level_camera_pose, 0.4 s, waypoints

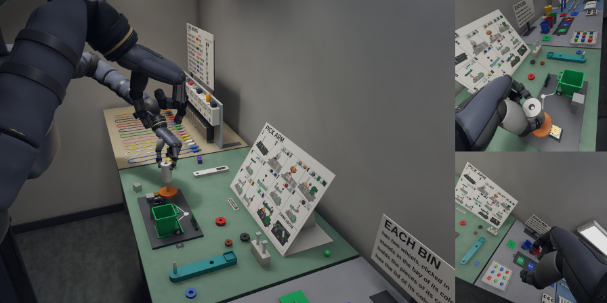R -110 231 560, 0 100 0, 93 0 37, 23, tips 14 21 124, 15 74 125, 6 43 74, -10 40 66, -21 39 59. L -213 626 1076, -14 92 -36, -92 1 39, 19, tips 15 -23 124, 15 -69 125, 6 -45 63, -10 -43 56, -22 -42 51. Base. Camera 788, 1 47 88, 100 -1 0
R472558390500600500593500537023t500500500i500500500m500500500r500500500l500500500 L447656519486592464408501539019t500500500i500500500m500500500r500500500l500500500 B500500500

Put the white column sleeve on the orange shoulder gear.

Rm500500499 L447668519486592464408502539004t501484496i502517496
